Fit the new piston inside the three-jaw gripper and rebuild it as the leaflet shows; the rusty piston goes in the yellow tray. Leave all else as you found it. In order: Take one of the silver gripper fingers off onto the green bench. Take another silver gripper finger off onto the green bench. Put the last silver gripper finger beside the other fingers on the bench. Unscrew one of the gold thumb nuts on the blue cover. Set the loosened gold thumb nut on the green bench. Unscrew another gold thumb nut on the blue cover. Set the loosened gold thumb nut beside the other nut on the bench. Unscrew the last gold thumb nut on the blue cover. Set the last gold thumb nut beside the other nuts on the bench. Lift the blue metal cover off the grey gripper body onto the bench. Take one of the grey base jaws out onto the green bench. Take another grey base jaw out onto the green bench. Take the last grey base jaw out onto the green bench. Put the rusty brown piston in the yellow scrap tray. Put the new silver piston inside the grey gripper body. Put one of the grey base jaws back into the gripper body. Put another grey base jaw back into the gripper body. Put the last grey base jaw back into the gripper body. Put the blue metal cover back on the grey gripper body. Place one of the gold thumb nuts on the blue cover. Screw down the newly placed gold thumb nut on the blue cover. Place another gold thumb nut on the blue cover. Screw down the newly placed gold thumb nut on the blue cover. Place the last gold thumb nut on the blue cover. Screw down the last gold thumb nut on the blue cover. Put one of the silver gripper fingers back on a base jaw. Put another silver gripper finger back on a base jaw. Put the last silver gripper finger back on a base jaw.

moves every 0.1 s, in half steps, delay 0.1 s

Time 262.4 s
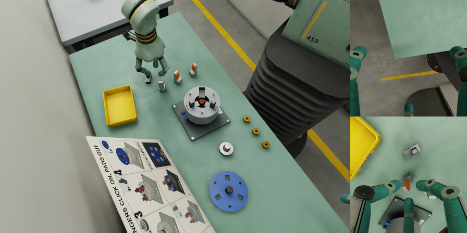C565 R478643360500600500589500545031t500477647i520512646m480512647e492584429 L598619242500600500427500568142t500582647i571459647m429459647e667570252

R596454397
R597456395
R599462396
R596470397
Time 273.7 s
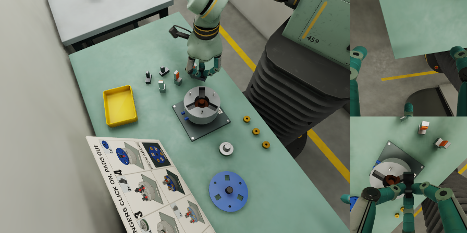C565 R513627350500600499584500554008t500487645i511507645m491505644e493575417 L599619242500600500427500568142t500582647i571459647m429459647e668570252

R450544633502484501500
R452556627500484500500
R454574617500484500500
R457588608502482501500t500511494i489488491
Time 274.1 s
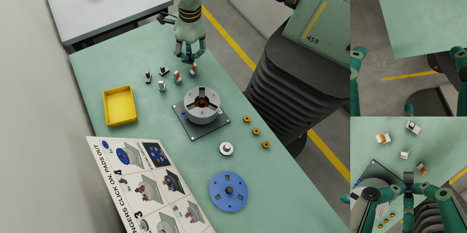C565 R505633370500600499579500562008t500487645i511507645m491505644e495581440 L599619242500600500427500568142t500582647i571459647m429459647e667570252

R466604590502482501500
R473614571502484501500
R484610548500486500500
R491596529500488500500
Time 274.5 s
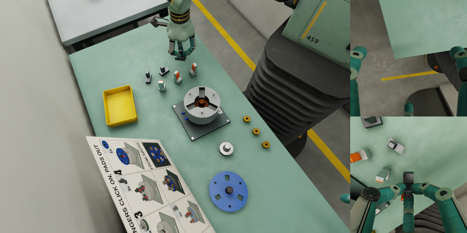C565 R498649385500600500572500569008t500487645i511506645m491505644e500593456 L598619242500600500427500568142t500582647i571459647m429459647e667570252

R497572514t501512494m507496496
R502550507
R503528503
hold
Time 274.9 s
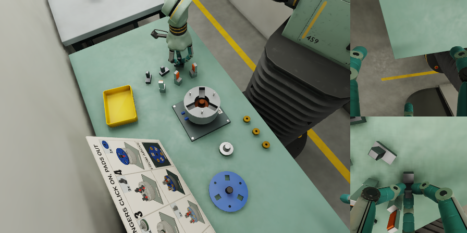C565 R497663389501600500569500573008t500487645i511506645m491505644e501598459 L598619242500600500427500568142t500582647i571459647m429459647e667570252

hold
R502498501
Ri490487492m506497497
hold
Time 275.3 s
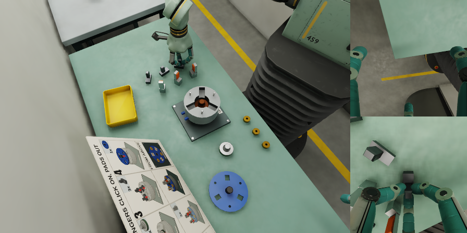C565 R497664389500600500569500573008t500487645i511506645m491505644e502598459 L598619242500600500427500568142t500582647i571459647m429459647e667570252

Rt501509495i491491494m505497497
Rt500503498i497497498m502499499
Rt500499500i501500500m499500500
Rt500498500i502501500m498501500
Rt500497500i503501500m497502500
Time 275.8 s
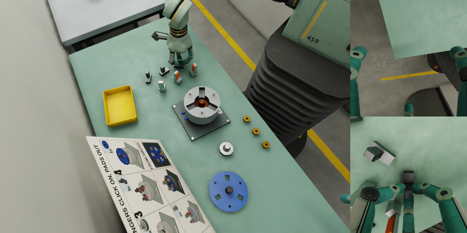C565 R497664389500600500569500573011t500485646i512507645m490506645e502598459 L598619242500600500427500568142t500582647i571459647m429459647e667570252

Rt500496500i503502500m496502500
Rt500493501i507503501m493504501
Rm493504501
Rm494504501
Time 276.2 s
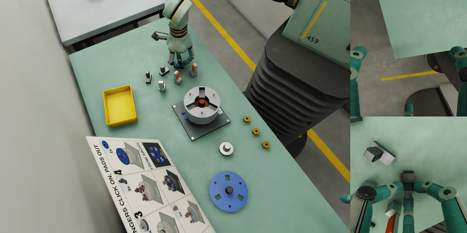C565 R497664389500600500569500573022t500479646i517510645m485508645e501598459 L598619242500600500427500568142t500582647i571459647m429459647e667570252

Ri502501501m496502501
hold
Rm499501501
R502494501
R502482501
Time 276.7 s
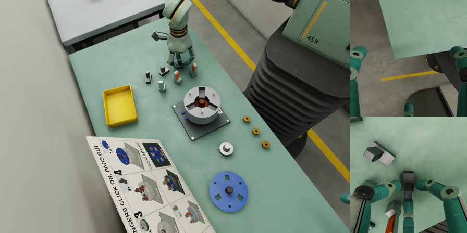C565 R497664389500600500569500573030t500477647i520511647m480512647e501598459 L598619242500600500427500568142t500582647i571459647m429459647e667570252

R502464501i499500500
R503436497500502500500t500505498i493496497m507496497
R508412486499504502500t500501500i499500500m501499500
R514402456499510502500t500507497i491495496m509494496e478454451
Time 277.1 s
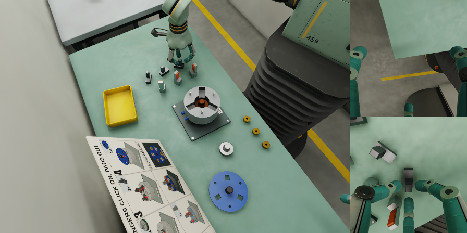C565 R497658389500600500569500572024t500479646i517510646m483510646e502598459 L598619242500600500427500568142t500582647i571459647m429459647e667570252

R526404424502516501500t500499501i502501501m498501501e463436416
R535416396502520501500e456426385
R541426379503520499500
R545438369500522500500
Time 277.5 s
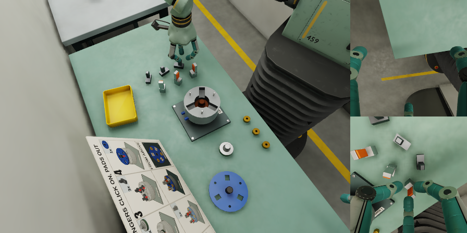C565 R500644377500600500575500566024t500480646i517510646m483510646e497590450 L598619242500600500427500568142t500582647i571459647m429459647e667570252

R546446366498522499500
R548458362498522499500
R548468360498522499500
R548484360498522499500
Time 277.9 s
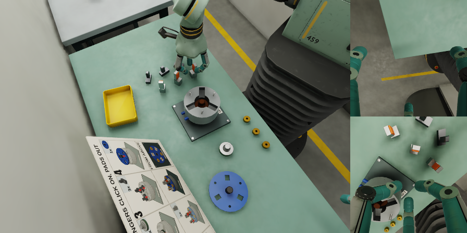C565 R507636356500600500582500557026t500479646i518510646m482511646e492580428 L598619242500600500427500568142t500582647i571459647m429459647e667570252

R546502368498522499500
R538526394500518500500
R526542426500514500500
R514546463498510499500
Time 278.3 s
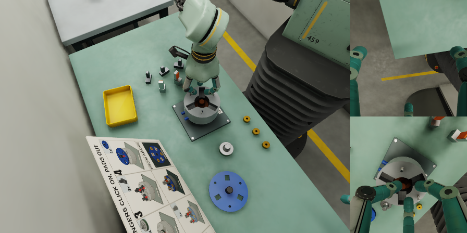C565 R514637336500600501588500548026t500479646i518510646m482511646e492578405 L599619241500600500427500568142t500582647i571459647m429459647e667570252

R506542485
R503534497
R502532501
R501530503
